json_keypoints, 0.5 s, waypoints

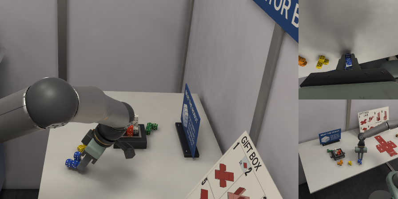R 347 -273 30, 3 48 -88, -100 4 -1, 18. Base. Camera -645 -651 843, 86 17 -48, 24 -97 9
{"arm": {"points": [343.9, -330.6, 135.0, 365.8, -274.0, 29.8, 328.1, -272.5, 29.5]}, "base": [0.0, 0.0, 0.000]}

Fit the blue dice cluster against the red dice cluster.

{"arm": {"points": [404.0, -302.4, 205.5, 437.2, -307.2, 89.2, 407.0, -310.6, 84.8]}, "base": [-0.2, -0.1, 0.000]}
